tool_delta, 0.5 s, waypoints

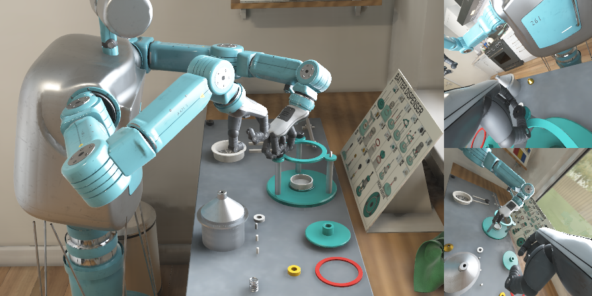R 40 592 1182, 0 100 0, 78 0 62, 13, tips 17 27 106, 17 67 108, 6 43 74. L 124 735 1410, -1 100 -1, 74 1 67, 10, tips 18 -29 107, 18 -64 108, 7 -44 63. Base. Camera 865, -1 45 89, 100 3 0

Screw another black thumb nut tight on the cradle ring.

R500500500500500500499t500500500i500500500m500500500 L500502501498500471501t500501500i500499500m500501500 B500500500
